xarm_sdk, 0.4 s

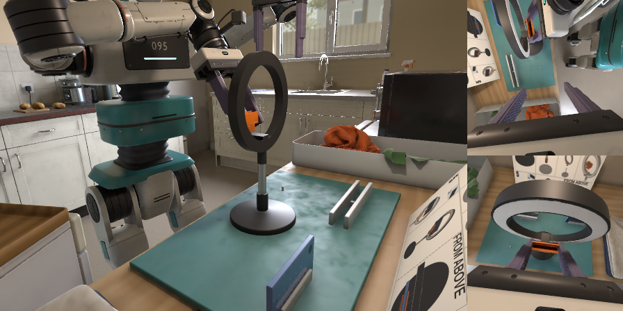R 465 2 1050, 50 7 -87, 14 -99 0, 59. L 409 184 1194, 0 0 -100, -99 -15 0, 100. Base. Camera 874 -452 1161, -68 67 -29, 71 70 -4
right.set_servo_cartesian([465.2, 1.5, 1050.4, -179.9, -30.0, 8.3])
right.set_gripper_position(394)
left.set_servo_cartesian([409.3, 184.0, 1194.1, -179.9, -0.1, -81.5])
left.set_gripper_position(662)
base.move(0.0, 0.0, 0.0)

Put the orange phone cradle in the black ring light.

right.set_servo_cartesian([465.3, 1.5, 1052.1, -179.9, -30.1, 8.2])
right.set_gripper_position(328)
left.set_servo_cartesian([409.3, 184.0, 1194.0, -180.0, -0.1, -81.5])
